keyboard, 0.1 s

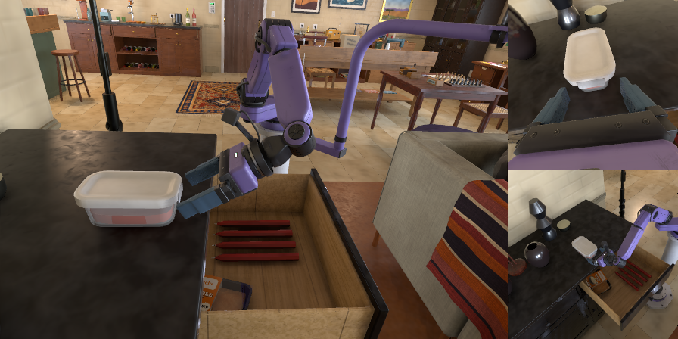R -98 304 460, -86 50 -6, -6 0 100, 94. Camera 594, 3 48 88, 100 -6 0

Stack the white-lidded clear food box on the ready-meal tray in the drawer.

> a8 f4 s1 j3
